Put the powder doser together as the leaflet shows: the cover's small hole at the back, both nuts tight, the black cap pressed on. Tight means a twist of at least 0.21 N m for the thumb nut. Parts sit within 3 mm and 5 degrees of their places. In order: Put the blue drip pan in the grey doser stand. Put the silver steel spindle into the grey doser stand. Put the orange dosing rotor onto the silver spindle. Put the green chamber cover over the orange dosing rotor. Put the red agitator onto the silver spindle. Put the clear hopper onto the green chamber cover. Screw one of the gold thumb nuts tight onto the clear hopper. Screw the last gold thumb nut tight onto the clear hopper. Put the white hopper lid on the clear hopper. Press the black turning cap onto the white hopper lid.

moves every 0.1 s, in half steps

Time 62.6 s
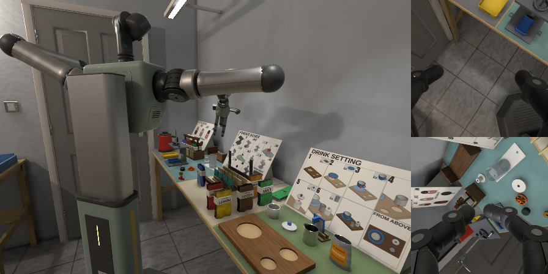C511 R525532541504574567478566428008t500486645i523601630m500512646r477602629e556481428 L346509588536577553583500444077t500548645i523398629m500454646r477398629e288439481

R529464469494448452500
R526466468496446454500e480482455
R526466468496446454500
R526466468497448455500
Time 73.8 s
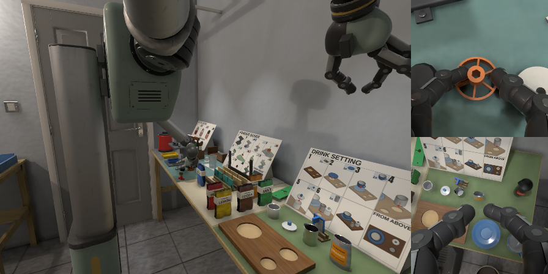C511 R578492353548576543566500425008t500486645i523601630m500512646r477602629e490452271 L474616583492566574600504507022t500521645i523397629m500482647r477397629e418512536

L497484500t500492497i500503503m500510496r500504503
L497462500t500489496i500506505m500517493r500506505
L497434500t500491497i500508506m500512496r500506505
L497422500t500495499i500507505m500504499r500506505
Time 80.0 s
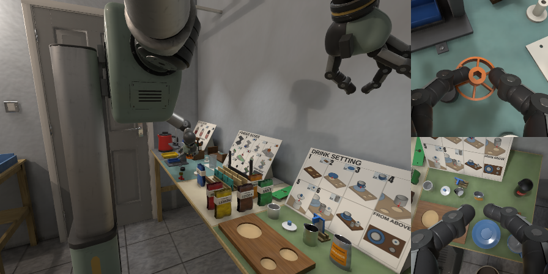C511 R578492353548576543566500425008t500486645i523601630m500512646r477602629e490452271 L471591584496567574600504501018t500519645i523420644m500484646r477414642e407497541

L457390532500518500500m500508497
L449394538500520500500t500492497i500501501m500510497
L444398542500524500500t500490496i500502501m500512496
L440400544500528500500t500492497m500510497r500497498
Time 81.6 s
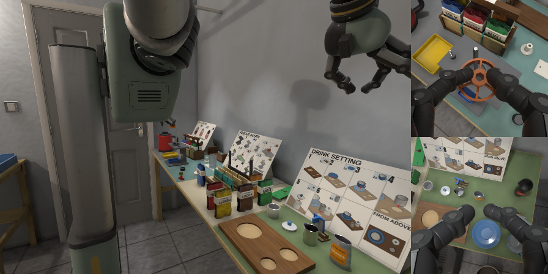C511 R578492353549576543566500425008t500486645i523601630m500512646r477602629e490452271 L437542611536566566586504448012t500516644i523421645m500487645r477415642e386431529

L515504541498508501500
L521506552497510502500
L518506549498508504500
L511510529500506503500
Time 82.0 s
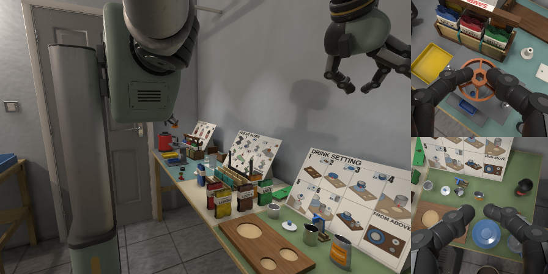C511 R578492353548576543566500425008t500486645i523601630m500512646r477602629e490452271 L441543621539568562582505443012t500516644i523421645m500487645r477416643e387437533

L504512509
L500512500
L499512498
L498516497
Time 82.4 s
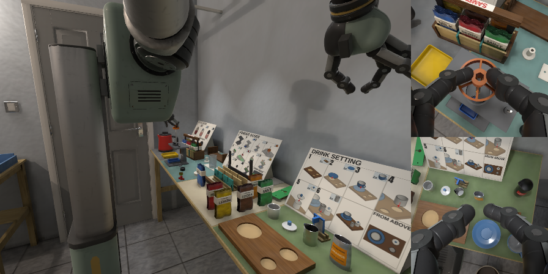C511 R578492353549576543566500425008t500486645i523601630m500512646r477602629e490452271 L442546623540568562581505442012t500516644i523421645m500487645r477416643e388440535

L497514500
L497506500
hold
L499498496
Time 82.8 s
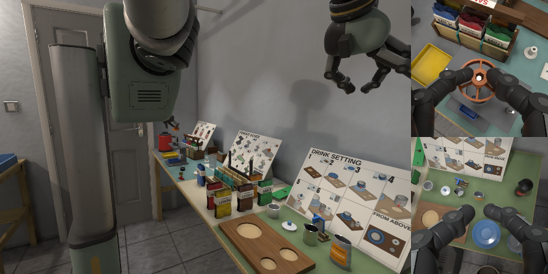C511 R578492354549576543566500425008t500486645i523601630m500512646r477602629e490452271 L442549623540568562581505442012t500516644i523421645m500487645r477416643e388442535

hold
hold
hold
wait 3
L499510498
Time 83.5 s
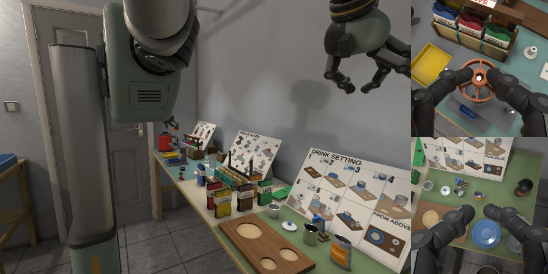C511 R578492353549576543566500425008t500486645i523601630m500512646r477602629e490452271 L442549623540568562581505442012t500516644i523421645m500487645r477416643e388442535

L499528498
L498548497
L499560498
L499566498
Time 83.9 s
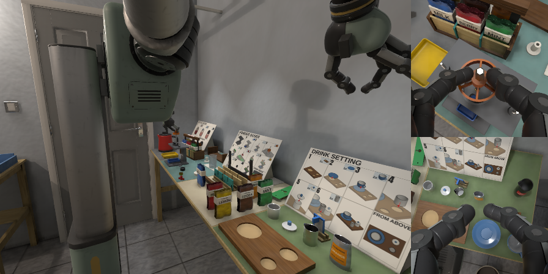C511 R578492353548576543566500425008t500486645i523601630m500512646r477602629e490452271 L442558623540568562581505442012t500516644i523421645m500486645r477416643e389450538

L497568500
L497566500
L498562497
L498546497
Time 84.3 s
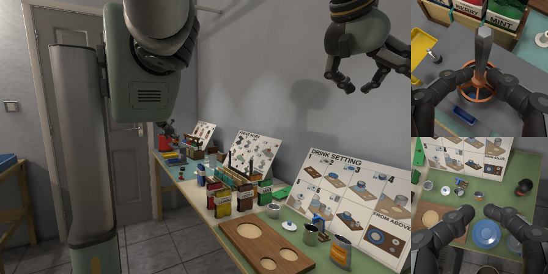C511 R578492353548576543566500425008t500486645i523601630m500512646r477602629e490452271 L442573623540568562581505442012t500516644i523421645m500486645r477416643e391462541

L498526497i500499499m500508497r500494496
L499516496
L500520497t500495499i500500499m500510496r500495497
L500520497t500494498i500501500m500512495
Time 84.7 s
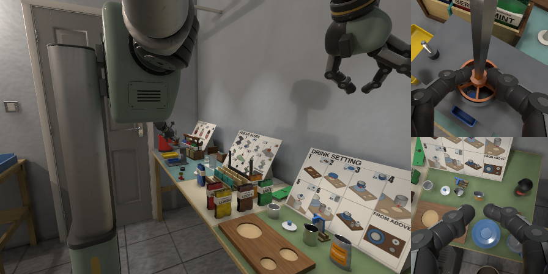C511 R578492353549576543566500425008t500486645i523601630m500512646r477602629e490452271 L442576623540567562581506442011t500515644i523420644m500486645r477414642e391466541

Lt500493498m500515494
Lt500493498i500501501m500517493r500499499
Lt500492497m500519492
Lt500491497i500501501m500520491
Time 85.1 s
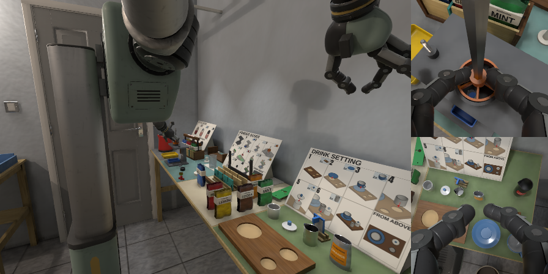C511 R578492353549576543566500425008t500486645i523601630m500512646r477602629e490452271 L442576623540567562581505442011t500514644i523421645m500486645r477412640e391466541

L499512498r500503502
L499506498m500519492r500504502
L499498498
L499486498t500494498i500501500m500512495
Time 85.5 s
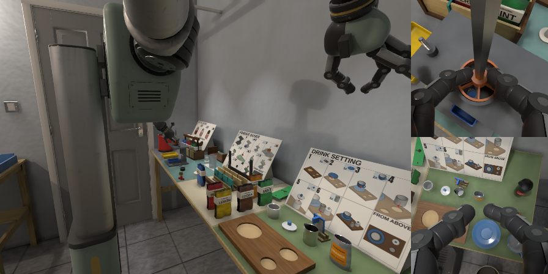C511 R578492354549576543566500425008t500486645i523601630m500512646r477602629e490452271 L442578623540568562581505442010t500515644i523422645m500487645r477415642e391466541

Lt500497499m500507497r500503502
L499496496i500499499r500503502
L498502497t500496499i500498499r500502501
L499506498r500499499
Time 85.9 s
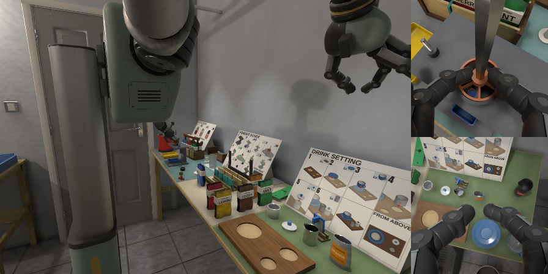C511 R578492353549576543566500425008t500486645i523601630m500512646r477602629e490452271 L441577623540568562581505442012t500516645i523422645m500487645r477418644e391465541

hold
Li500498500m500507498r500501500
hold
hold
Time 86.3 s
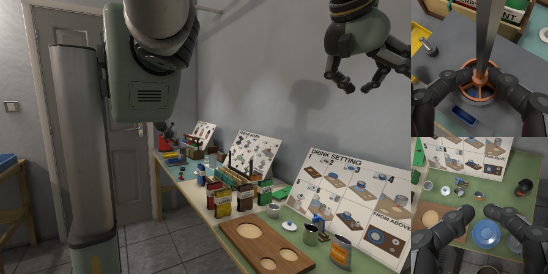C511 R578492354549576543566500425008t500486645i523601630m500512646r477602629e490452271 L442578623540568562581505442012t500516645i523420644m500487645r477418643e391466541

L498500497
L499504498t500495498i500499499r500501500
L499506498
L499504498
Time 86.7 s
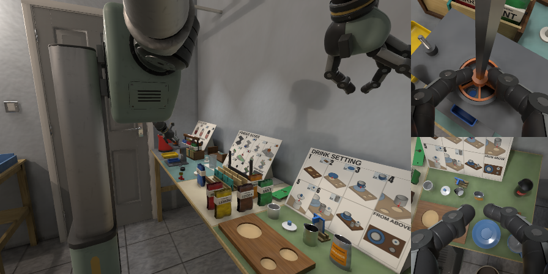C511 R578492353548576543566500425008t500486645i523601630m500512646r477602629e490452271 L441579623540568562581505442012t500516645i523419644m500487645r477420644e391467541

Li500501500
hold
hold
Lt500498499m500504498
Lt500499500i500499500m500501500
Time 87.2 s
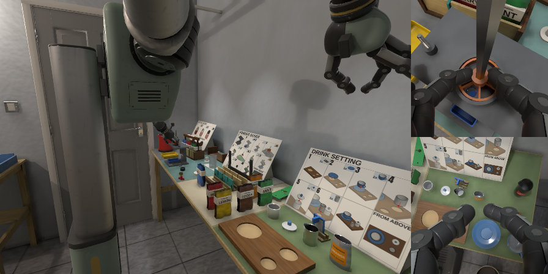C511 R578492353549576543566500425008t500486645i523601630m500512646r477602629e490452271 L441579623540568562581505442012t500516645i523420644m500487645r477420644e391467541

Lt500501500m500499500
hold
Lt500501500m500499500
Lt500502500m500499500
Lt500506500i500499499m500495500r500499499
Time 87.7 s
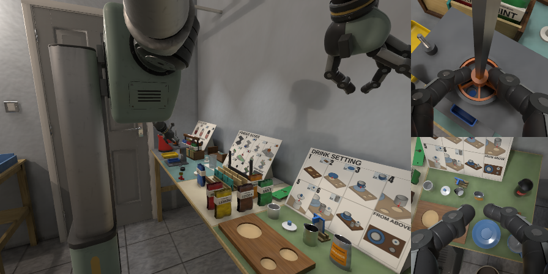C511 R578492353549576543566500425008t500486645i523601630m500512646r477602629e490452271 L441579623540568562581505442015t500518645i523419644m500485646r477420644e391467541

Lt500510500i500489493m500491501r500489494
Lt500512500i500486492m500491501r500484491
Lt500512500i500484490r500486492
Lt500512500i500489492r500489493
